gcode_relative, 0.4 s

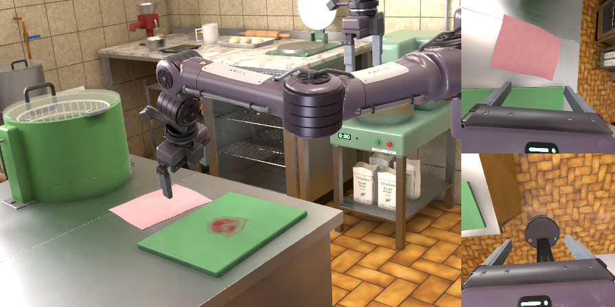R 375 31 1151, 0 0 -100, 0 -100 0, 110. L 567 458 980, 36 -29 -89, -1 -95 31, 110. Camera -353 1247 1443, 66 -67 -33, -73 -68 -9

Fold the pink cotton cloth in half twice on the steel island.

T2 G91 G1 X44.4 Y-5.0 Z14.6 A10.0 B-0.6 C-4.9 S110.0
